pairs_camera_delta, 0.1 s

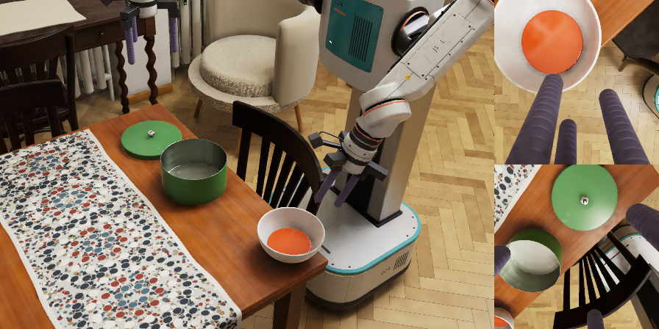R -247 -285 1345, -4 78 63, -59 -53 61, 116. L 176 68 1200, -38 74 55, -10 -63 77, 40. Camera 937, 4 -78 -63

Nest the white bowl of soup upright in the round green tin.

R: position x=+0 y=+0 z=+0 rotation rx=-0.1 ry=+0.0 rz=+0.0 | L: position x=-6 y=+12 z=+9 rotation rx=-0.2 ry=+0.2 rz=+0.2
